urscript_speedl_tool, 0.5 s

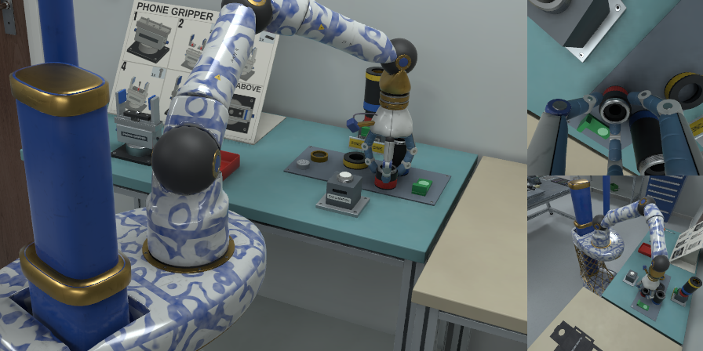R 277 731 1475, 0 100 -2, 19 2 98, 41, tips 0 -28 146, 25 14 146, -25 14 146. Base. Camera 1619, 1 45 89, 100 -2 0

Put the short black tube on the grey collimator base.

speedl(in_tool([0.014, -0.018, -0.089, 0.00, -0.01, -0.21]), a=5)
rq_move(209)
set_thumb([0.000, 0.004, -0.001])
set_index([-0.004, -0.002, -0.002])
set_middle([0.004, -0.002, -0.002])
set_base([0.000, 0.000, 0.000])
